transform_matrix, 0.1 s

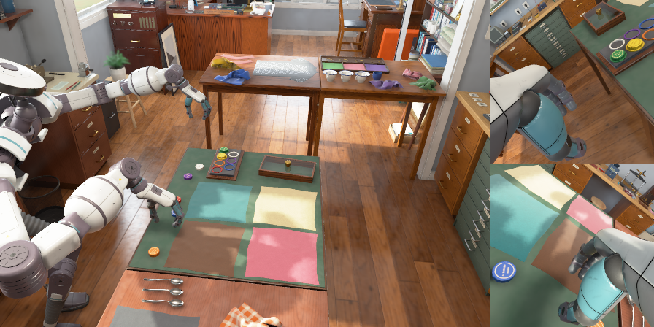R 641 -295 876, 1 0 -100, 94 -33 1, 56, tips 21 20 153, 30 96 154, 5 96 154. L 820 470 924, 0 1 -100, -94 33 0, 54, tips 22 -21 154, 30 -95 155, 6 -96 154. Base. Camera 741 -1430 1849, 15 82 -55, 98 -18 0
right matrix: 0.329 0.944 0.006 0.641 0.944 -0.329 -0.002 -0.295 0.000 0.007 -1.000 0.876; gripper: 0.056; thumb: 0.021 0.020 0.153; index: 0.030 0.096 0.154; middle: 0.005 0.096 0.154
left matrix: -0.327 -0.945 -0.001 0.820 -0.945 0.327 0.005 0.470 -0.005 0.003 -1.000 0.924; gripper: 0.054; thumb: 0.022 -0.021 0.154; index: 0.030 -0.095 0.155; middle: 0.006 -0.096 0.154
base: 0.000 0.000 0.000

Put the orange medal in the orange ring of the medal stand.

right matrix: 0.331 0.944 0.002 0.614 0.944 -0.331 -0.001 -0.338 0.000 0.002 -1.000 0.875; middle: 0.006 0.096 0.154
left matrix: -0.327 -0.945 -0.002 0.820 -0.945 0.327 0.007 0.470 -0.005 0.004 -1.000 0.924; gripper: 0.055; middle: 0.006 -0.095 0.154
